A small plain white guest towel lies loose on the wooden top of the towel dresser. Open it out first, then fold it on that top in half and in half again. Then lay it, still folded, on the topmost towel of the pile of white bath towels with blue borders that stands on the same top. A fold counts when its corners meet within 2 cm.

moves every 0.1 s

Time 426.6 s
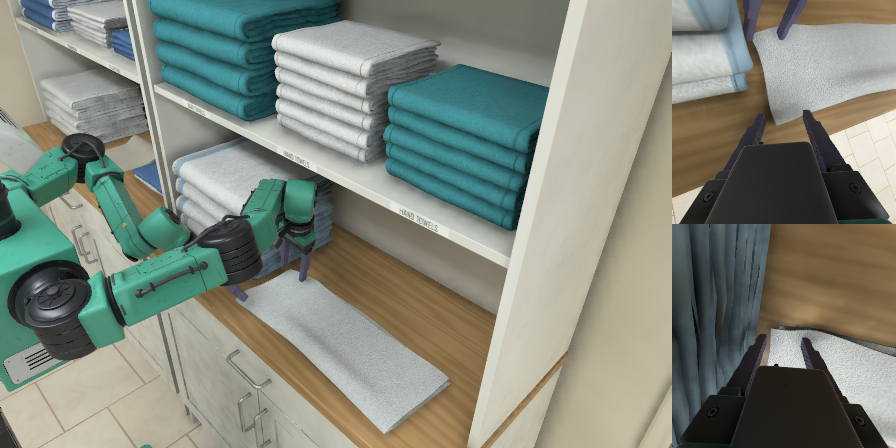C533 R473700499488598515576518437051e455627421 L444697476559581506549470418055e353633518

R499497500 L496487499
R499493500 L492484500
R500487498499501500500 L489479499
R503482494499501498500e500489500 L489475498
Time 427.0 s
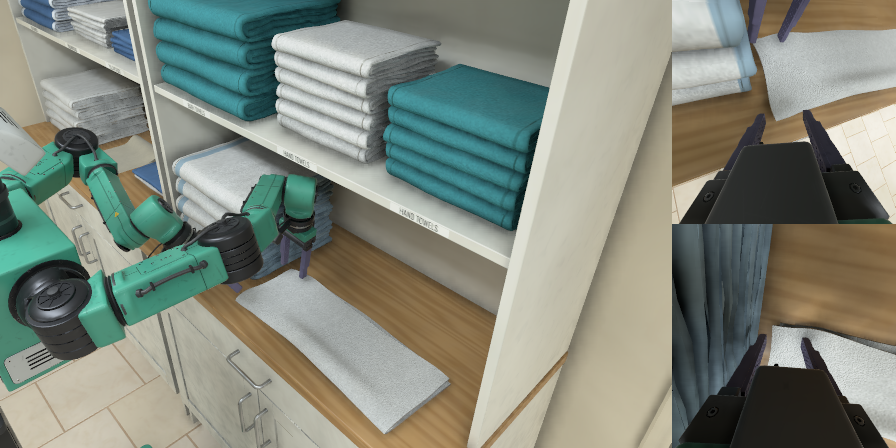C533 R473696499488598514575518437051e455626420 L441690476559581506549470418055e350630519

R510482488499501496500 L490476497499500500500
R517485480499502495503 L492479496498500499500
R524489473500503494500 L494483495498500499500
R530492468500504493500 L496487495497500499503
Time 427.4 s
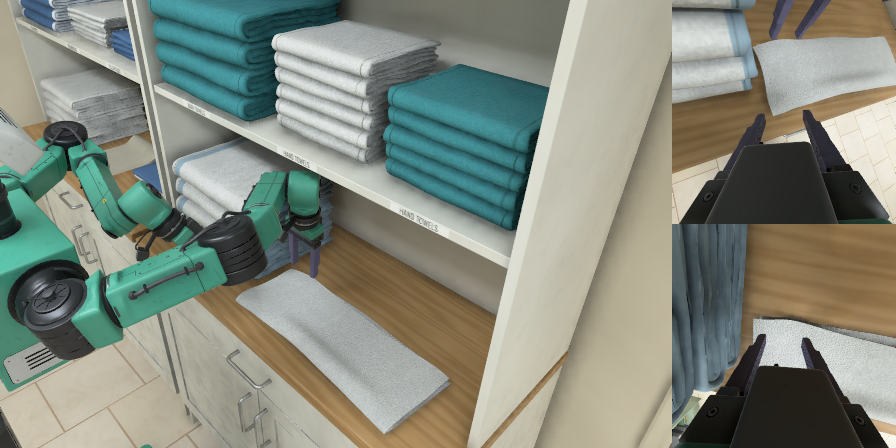C533 R482691490497599514574511434054e458621413 L438682475560580504549467419055e346626520

R535493463501505492500e510491469 L498490495496499498500
R539495459501506491500e508491466 L499492495496499498500
R540496457501506490500 L500492494496499498500
R540496457500506491500 L500492494495500498500e496497500
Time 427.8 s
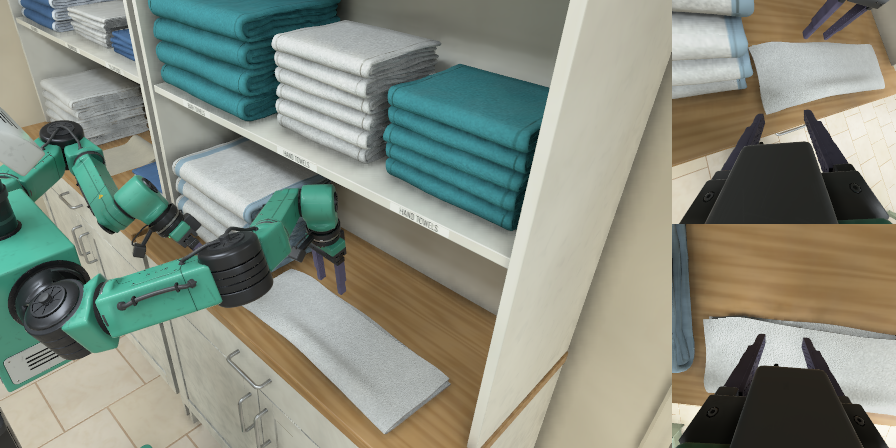C533 R499689473512598516569503428054e462618397 L438678472562578500549461422058e344626520

R539496458501506492500 L500493495495500498500
R538497459501505493503 L500494495495499498500
R537498459502504494500 L501495494495499498503
R536499460503504496500e499504475 L502495494495500498500
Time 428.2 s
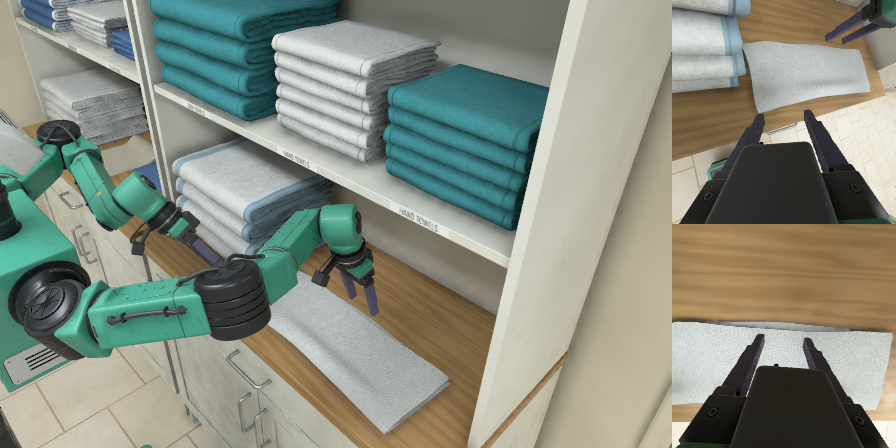C533 R515688455521596517564499423057e463620383 L439676470564576494548454426058e342626520

R535500460504503498500 L503495494496500499500
R535500461505502499500 L502495494496500499500
R534502461505502499500 L503495494495500498500
R534501462505503499500 L503495494495500498500
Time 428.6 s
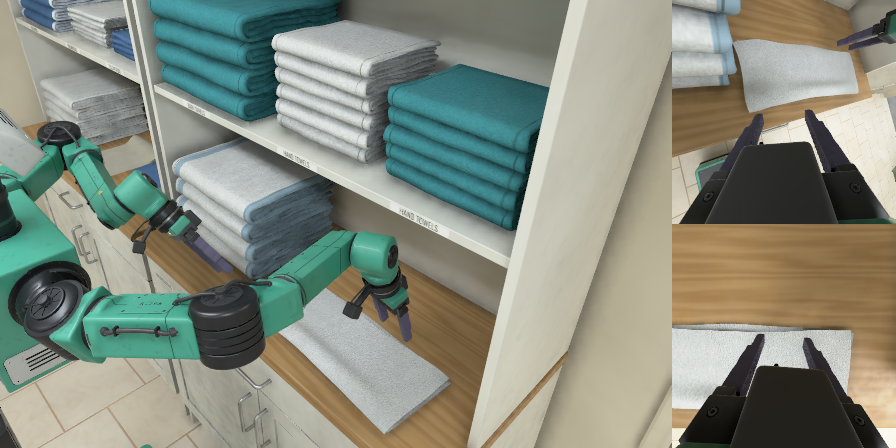C533 R531689438523594523562504421057e463623374 L440674468566575489548448429061e342626520

R533501462505502500500 L503496494495500499500
R533500462505502500500e502504503 L503496494495500499500
R534501462505502500500 L503496494495500499500
R532500465505502499500 L502496494496500499500
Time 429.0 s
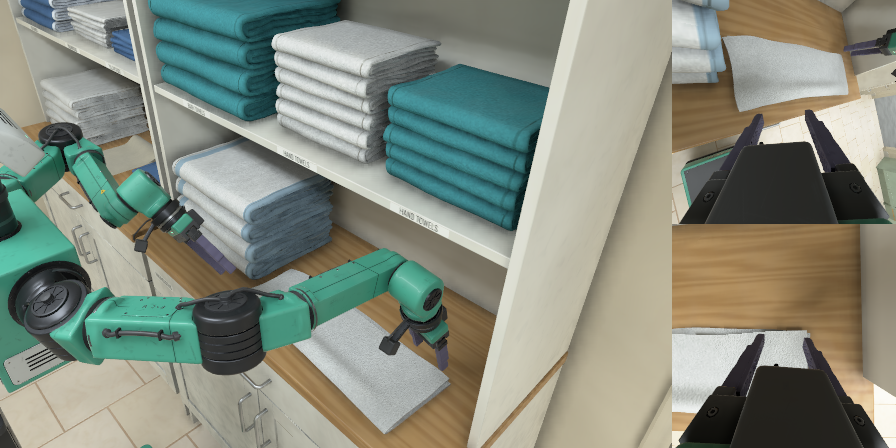C533 R546690422523593530559511420057e463626374 L442673465567573484547442433061e343627520

R519500478 L501497497497500499500
R505499492
hold
R498497500
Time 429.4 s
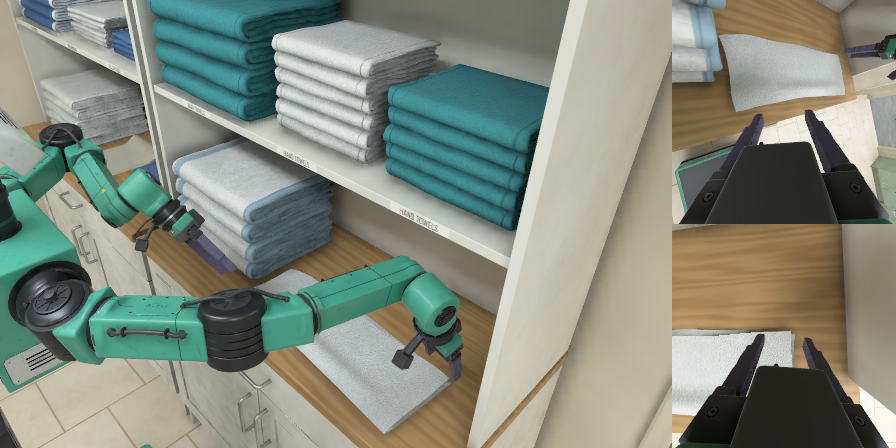C533 R549690419524592531559512420057e464627377 L442672465567572483547441434061e343628520

hold
hold
hold
hold
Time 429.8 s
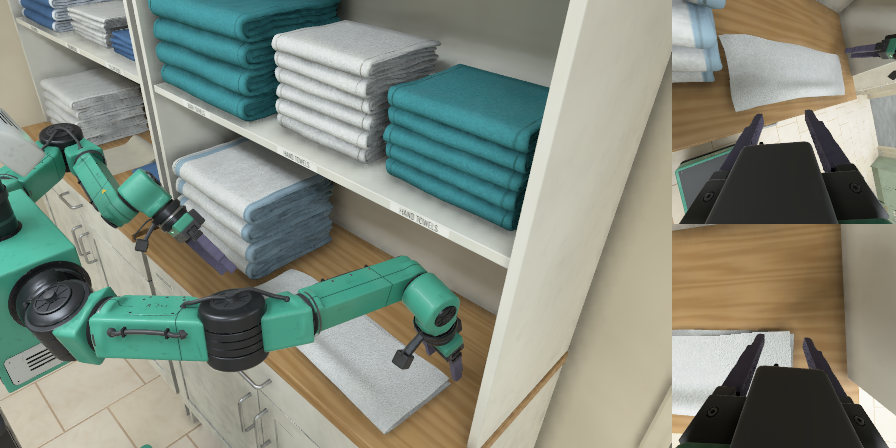C533 R549690418524592531559512420057e464627377 L443672464567572483547441434061e343628520

R497498501
R496498501
hold
hold
